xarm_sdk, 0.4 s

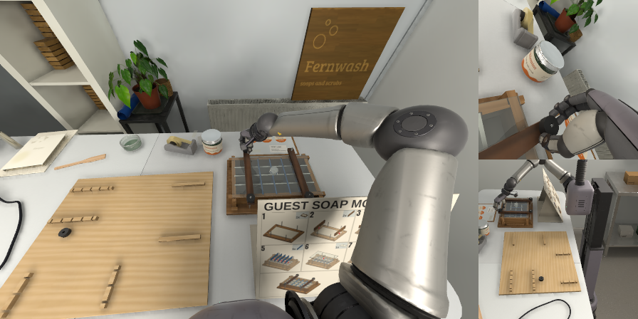R 585 -83 104, 0 0 -100, 92 38 0, 24, tips 13 21 104, 20 58 105, 5 57 105, -8 34 55. Base. Head -6 49. Camera 130 -9 562, 66 -6 -75, -10 -100 0
arm.set_servo_cartesian([584.9, -83.4, 104.3, 179.9, 0.2, 112.4])
arm.set_gripper_position(249)
arm.move_thumb(13.1, 21.2, 104.2)
arm.move_index(20.0, 57.8, 105.3)
arm.move_middle(4.9, 57.0, 105.1)
arm.move_ring(-8.2, 33.9, 55.2)
base.move(0.0, 0.0, 0.0)
head.move(-5.6, 48.7)

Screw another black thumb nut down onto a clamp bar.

arm.set_servo_cartesian([584.5, -83.6, 104.1, 179.9, 0.2, 112.4])
arm.set_gripper_position(53)
arm.move_thumb(14.2, 41.6, 97.0)
arm.move_index(19.1, 47.2, 102.2)
arm.move_middle(4.9, 46.3, 100.7)
arm.move_ring(-8.2, 33.9, 52.0)
